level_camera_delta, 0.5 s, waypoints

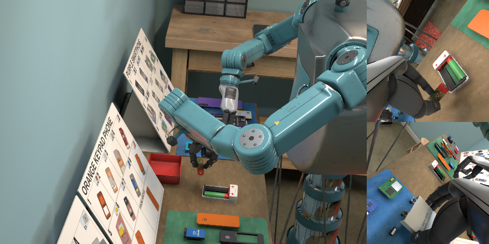R 189 892 1689, -14 99 1, -7 0 -100, 53, tips 14 13 124, 21 81 125, 4 81 125. L 110 881 1447, -9 96 25, -100 -8 -4, 6, tips 14 -30 125, 16 -58 125, 7 -44 67. Base. Camera 961, 3 46 89, 100 -6 0

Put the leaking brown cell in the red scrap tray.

R500500500500500500486t505543487i499471493m500484496 L489497508500543498494t501495499i501505499m500500500 B500500500
